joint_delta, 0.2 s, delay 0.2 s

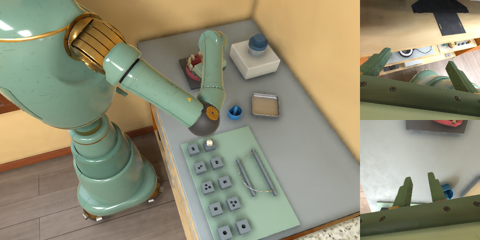R joints 22 57 -30 114 99 -118 2, 369 -347 989, 1 0 -100, 96 -29 0, 32. L joints -11 21 -36 97 -143 39 -54, 267 32 804, 32 -69 -65, -86 -50 11, 110. Torso joints 463. Base. Camera -229 -713 1787, 42 36 -83, 64 -77 -1

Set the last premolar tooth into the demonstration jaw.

R339613605562485616264500 L499500500501498500501500
